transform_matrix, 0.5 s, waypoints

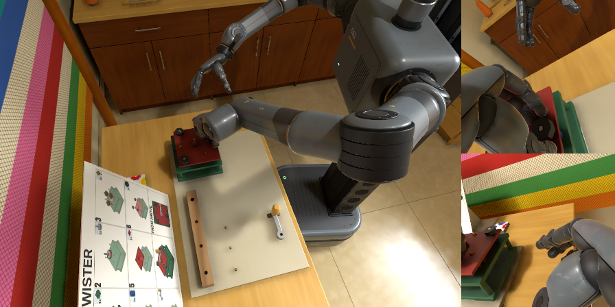R 526 -115 116, -9 80 -60, 100 9 -3, 96, tips 17 -13 122, 29 106 123, 6 107 125, -18 107 121. L 531 90 116, 0 0 -100, -43 90 0, 31, tips 17 -23 124, 26 -71 125, 6 -71 125, -13 -40 66. Base. Camera 508 615 827, -4 -55 -84, -100 4 2
right matrix: -0.031 0.995 -0.090 0.526 0.598 0.091 0.796 -0.115 0.801 -0.029 -0.598 0.116; gripper: 0.096; thumb: 0.017 -0.013 0.122; index: 0.029 0.106 0.123; middle: 0.006 0.107 0.125; ring: -0.018 0.107 0.121
left matrix: -0.904 -0.428 -0.002 0.531 -0.428 0.904 0.003 0.090 0.000 0.004 -1.000 0.116; gripper: 0.031; thumb: 0.017 -0.023 0.124; index: 0.026 -0.071 0.125; middle: 0.006 -0.071 0.125; ring: -0.013 -0.040 0.066
base: 0.000 0.000 0.000

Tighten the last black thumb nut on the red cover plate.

left matrix: -0.782 -0.623 -0.001 0.529 -0.623 0.782 0.000 0.090 0.001 0.001 -1.000 0.116; gripper: 0.032; thumb: 0.016 -0.023 0.124; index: 0.025 -0.071 0.125
